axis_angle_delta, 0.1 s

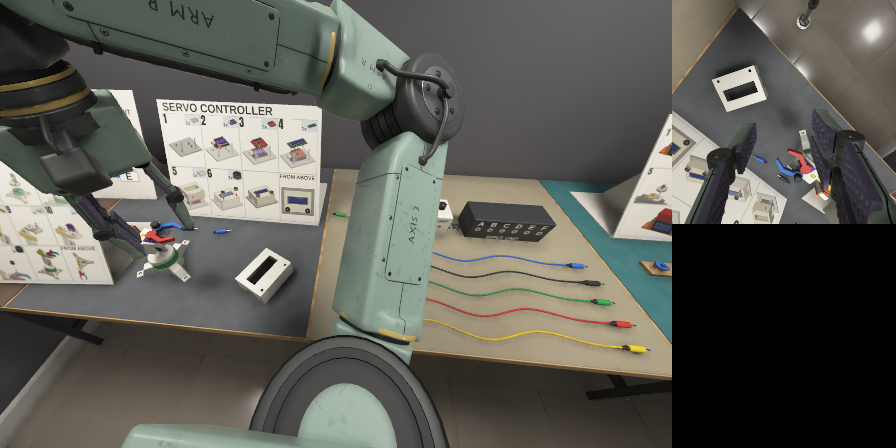R 402 258 259, 2 2 -100, -71 70 0, 50. Base. Camera 234 8 478, 66 7 -75, 10 -99 0

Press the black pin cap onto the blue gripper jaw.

position: -0.4 -0.4 0.2; rotation: -0.63 0.78 0.02 0.7
base: 0.0 0.0 0.0
